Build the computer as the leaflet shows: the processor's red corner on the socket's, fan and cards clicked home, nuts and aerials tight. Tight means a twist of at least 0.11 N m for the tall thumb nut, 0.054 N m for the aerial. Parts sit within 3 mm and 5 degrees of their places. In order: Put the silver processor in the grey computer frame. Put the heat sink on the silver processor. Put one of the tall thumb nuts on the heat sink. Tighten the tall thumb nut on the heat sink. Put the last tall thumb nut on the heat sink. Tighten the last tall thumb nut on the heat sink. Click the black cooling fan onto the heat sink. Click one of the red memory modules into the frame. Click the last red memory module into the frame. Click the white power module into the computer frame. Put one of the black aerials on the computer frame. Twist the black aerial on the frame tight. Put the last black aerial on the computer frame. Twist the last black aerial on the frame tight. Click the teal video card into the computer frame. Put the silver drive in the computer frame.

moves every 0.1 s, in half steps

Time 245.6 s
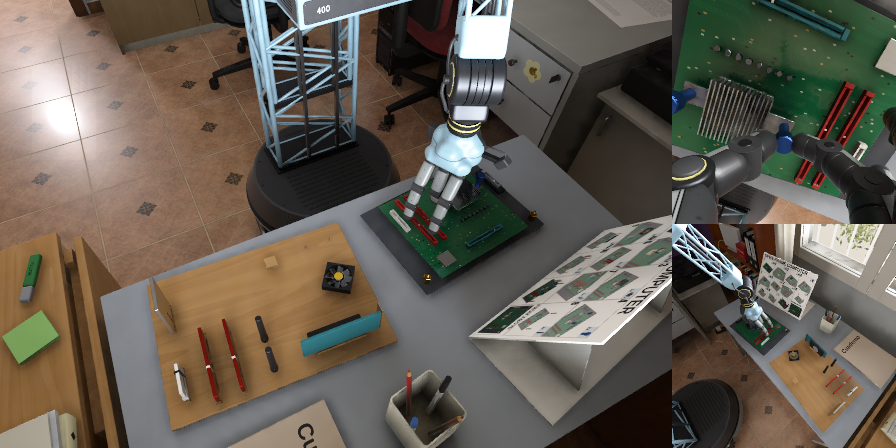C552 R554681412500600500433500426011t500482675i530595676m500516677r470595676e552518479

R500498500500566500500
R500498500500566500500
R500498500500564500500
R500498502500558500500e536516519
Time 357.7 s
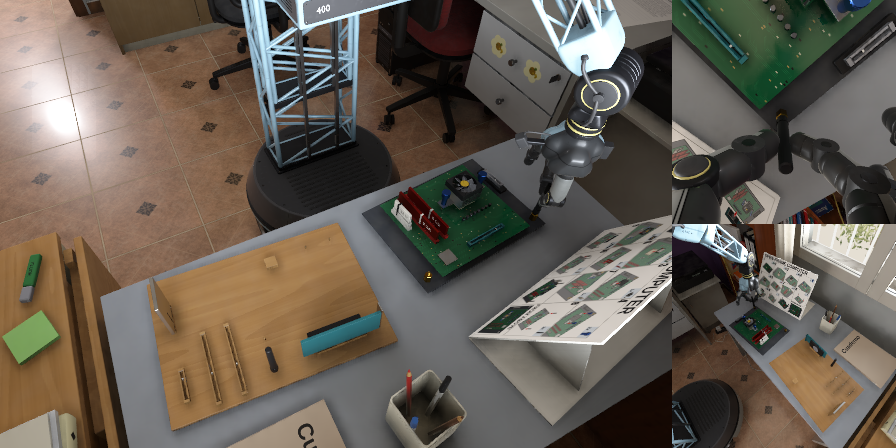C552 R605676406501600504531496595006t500484675i530594676m500514678r470594676e535530456

R500500500500598500500
R500500500500598502500
R500500500500598502500
R500500502500598500500e543488539
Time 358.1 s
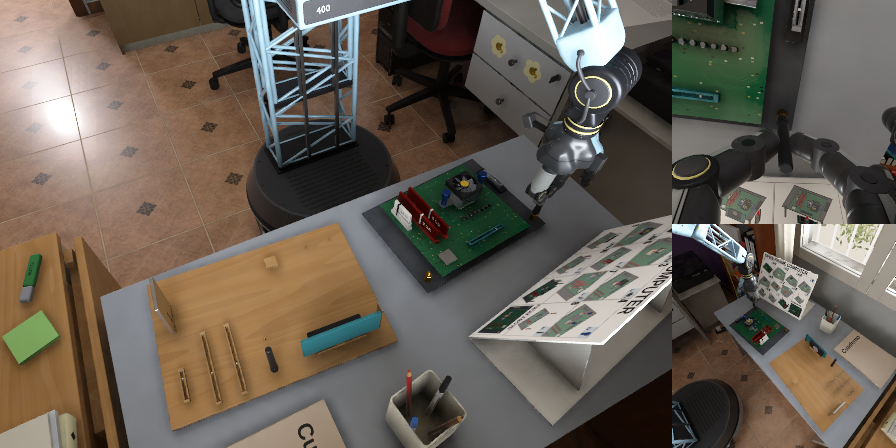C552 R605676406503600502585496553006t500484675i530594676m500514678r470594676e542527462

R500502502500598500500
R500502502500598500500
R500502502500598500500
R500502502500598500500
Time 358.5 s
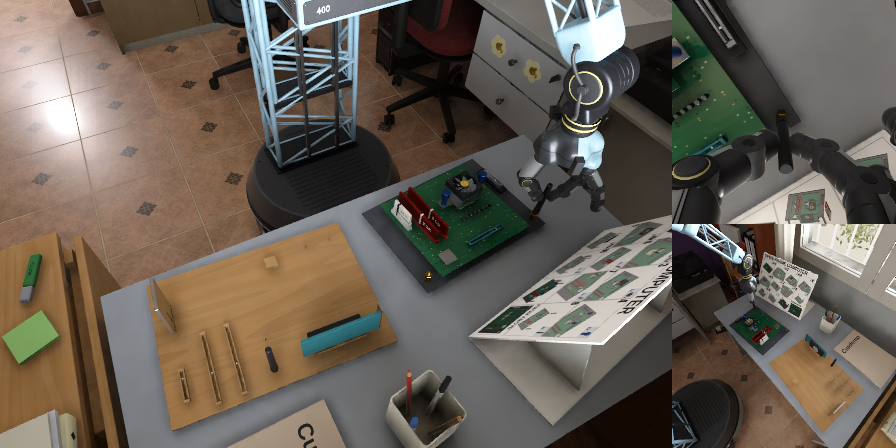C552 R605676406504600500599496486006t500484675i530594676m500514678r470594676e550525470

R500502502500596502500
R500502502500596502500
R500500502500598502500
R500500500500598500500
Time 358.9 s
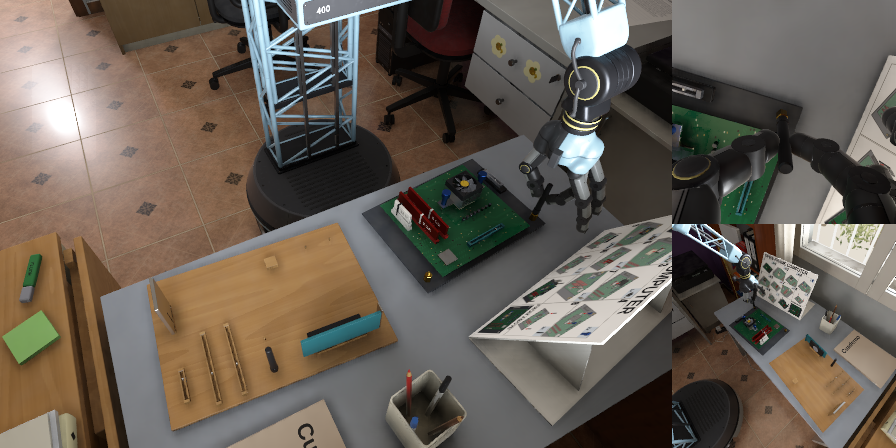C552 R605676406503600498567496425006t500484675i530594676m500514678r470594676e559525477

R502502500500596500500
R500502500500596500500
R502502500500598502500e553518543
R502502500500598502500
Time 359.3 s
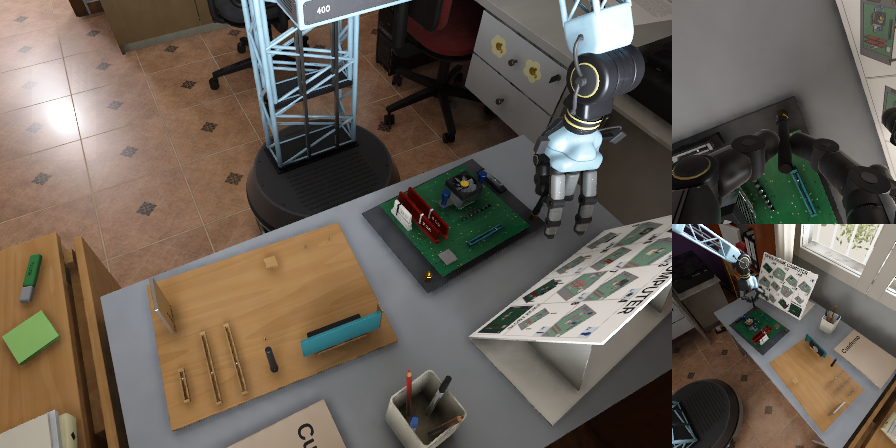C552 R605676406501600497503497400006t500484675i530594676m500514678r470594676e568528485

R502502500500598502500
R502502500498596500500
R502502500498596500500
R502502500500598500500
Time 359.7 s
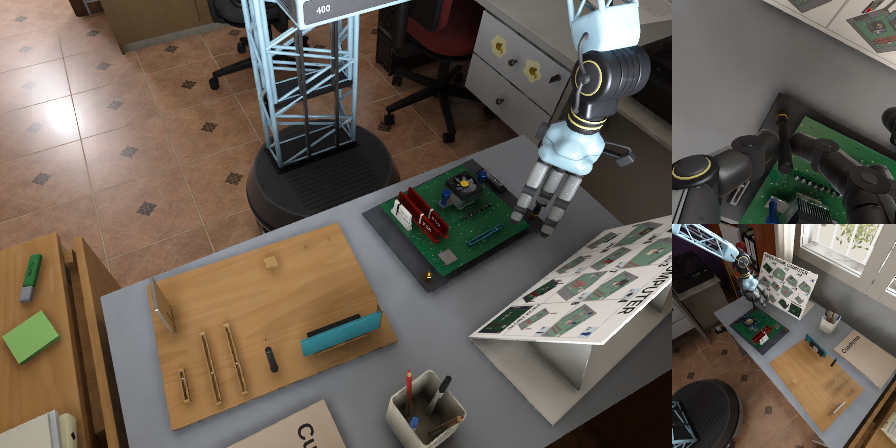C552 R605676406498600497439496421006t500484675i530594676m500514678r470594676e577532492

R502502500500598500500
R502502500500598500500e539534529
R500502500500596500500
R500502500500596500500
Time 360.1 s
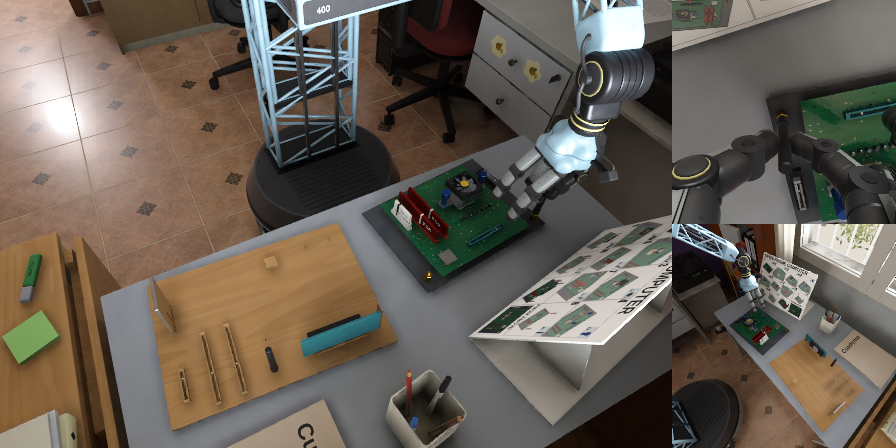C552 R605676406497600499402497479006t500484675i530594676m500514678r470594676e584538497

R500502500500598500500
R500502500500598500500
R500502500500598500500e528536517
R500502500500594500500
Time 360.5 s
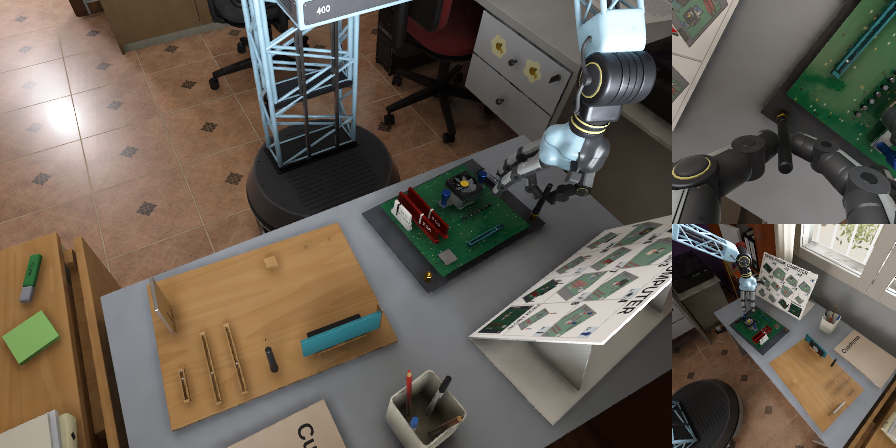C552 R605676406497600501412497547006t500484675i530594676m500514678r470594676e590544501

R500502500500578500500
R500502500502556500500
R500502500502530500500
hold
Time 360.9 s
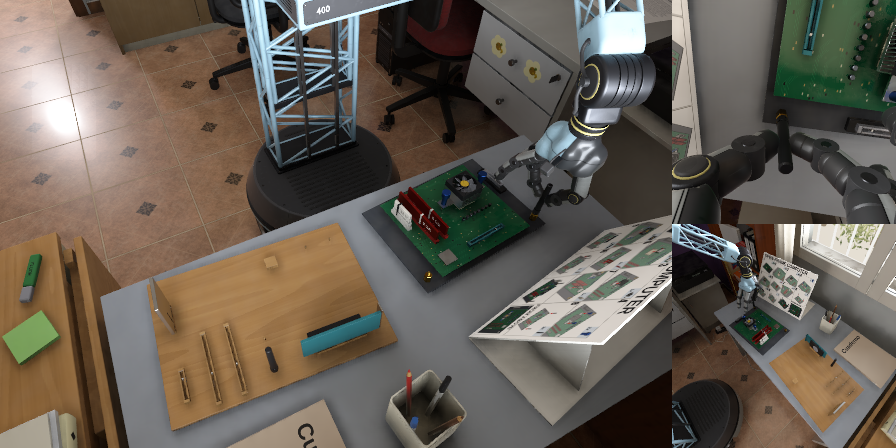C552 R605676406498600503440496580006t500484675i530594676m500514678r470594676e592548502

hold
hold
R502502500500500500500t500505498m500491496
Rt500499500m500499500
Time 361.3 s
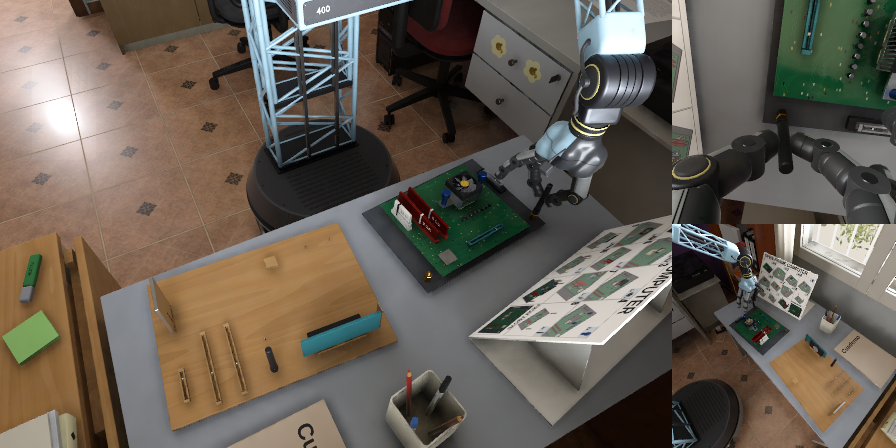C552 R605676406498600503440496580007t500484675i530594676m500514678r470594676e592548502

Rm500501500
Rt500499500
Rt500499500
Rt500498500i500502499m500501500r500502499
Rt500494500i500504498m500505500r500504498
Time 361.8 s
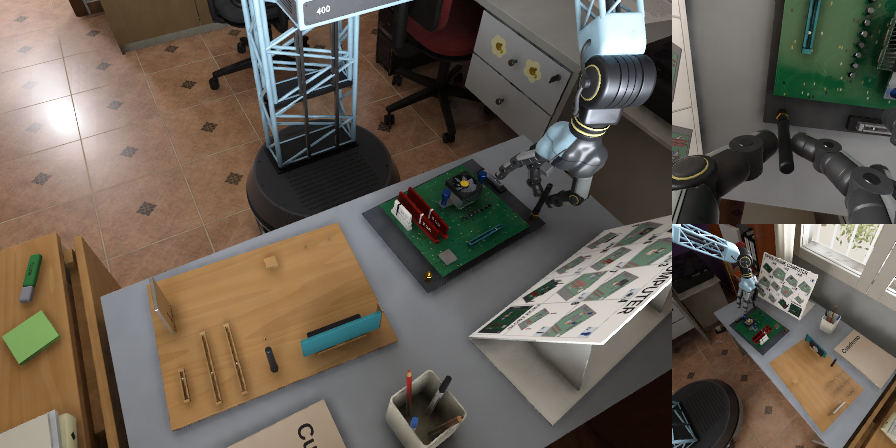C552 R605677406498600503440496580010t500482675i530594676m500516678r470594676e593549502

Rt500492500i500516491m500509499r500516492
Ri500520489m500507500r500517491
Ri500516490m500504500r500516490
Ri500514490m500501500r500513490
